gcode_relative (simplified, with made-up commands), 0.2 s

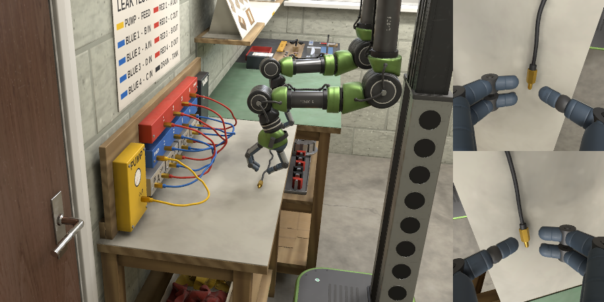R 377 -140 909, 20 2 -98, 98 -3 20, 23, tips 0 -20 129, 12 20 131, -12 20 130. L 368 235 910, 23 1 -97, -97 1 -23, 23, tips 0 21 129, 12 -20 131, -12 -20 130. Base. Camera 212 1700 1614, 17 -90 -40, -98 -19 2

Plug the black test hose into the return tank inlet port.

T1 G91 G1 X0.0 Y0.0 Z0.0 A0.0 B0.0 C0.0 S23.4
T2 G91 G1 X0.1 Y-0.6 Z-0.4 A-0.3 B0.2 C0.2 S23.8
